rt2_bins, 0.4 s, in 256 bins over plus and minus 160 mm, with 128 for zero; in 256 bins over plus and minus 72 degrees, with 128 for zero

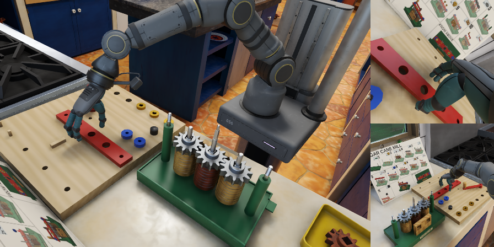R 614 -199 52, 0 0 -100, 100 7 0, 56, tips 12 5 105, 18 74 105, 4 74 105. Base. Camera 846 267 471, -63 -48 -61, -67 74 11

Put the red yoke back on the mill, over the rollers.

0 127 129 124 128 128 128 115 128 133 128 128 124 128 128 126 128 128 128 128
